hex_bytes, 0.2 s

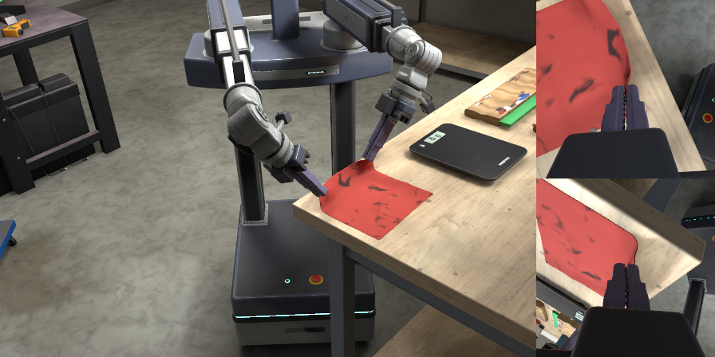R 49 683 977, 53 82 23, -80 38 47, 1. L 171 683 1101, -51 81 -28, -45 3 89, 2. Camera 1633, -5 55 83, 100 8 0

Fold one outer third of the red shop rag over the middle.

82A78D81076D77798FFFF7DE77A7D080C8266A6FCB
